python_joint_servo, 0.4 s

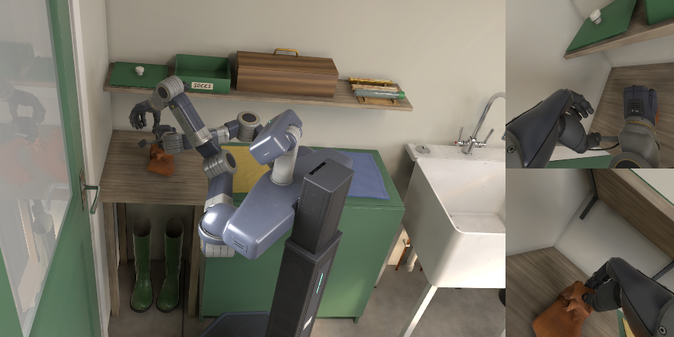R joints 10 97 -92 75 34 -98 95, 652 -101 938, 37 -24 -90, 73 -52 44, 0, tips 15 37 125, 20 52 126, 4 51 126, -13 47 122, -27 49 109. L joints -46 101 41 58 -65 -100 -5, 588 16 1100, 0 0 -100, -100 0 0, 38, tips 15 -20 124, 21 -73 125, 4 -73 125, -13 -74 122, -28 -75 109. Torso joints 421. Base. Camera -534 1057 2098, 43 -67 -60, -79 -61 12
right.servo_j([0.178, 1.692, -1.605, 1.303, 0.598, -1.711, 1.661])
right.gripper.move(0.000)
right.move_thumb(0.015, 0.037, 0.125)
right.move_index(0.020, 0.052, 0.126)
right.move_middle(0.004, 0.051, 0.126)
right.move_ring(-0.013, 0.047, 0.122)
right.move_little(-0.027, 0.049, 0.109)
left.servo_j([-0.811, 1.766, 0.710, 1.007, -1.142, -1.747, -0.095])
left.gripper.move(0.038)
left.move_thumb(0.015, -0.020, 0.124)
left.move_index(0.021, -0.073, 0.125)
left.move_middle(0.004, -0.073, 0.125)
left.move_ring(-0.013, -0.074, 0.122)
left.move_little(-0.028, -0.075, 0.109)
torso.move(0.421)
base.move(0.000, 0.000, 0.000)

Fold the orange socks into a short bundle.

right.servo_j([0.161, 1.610, -1.507, 1.334, 0.699, -1.767, 1.715])
right.move_thumb(0.017, 0.057, 0.117)
right.move_index(0.020, 0.038, 0.120)
right.move_middle(0.004, 0.045, 0.123)
right.move_little(-0.028, 0.049, 0.109)
left.move_middle(0.004, -0.074, 0.125)
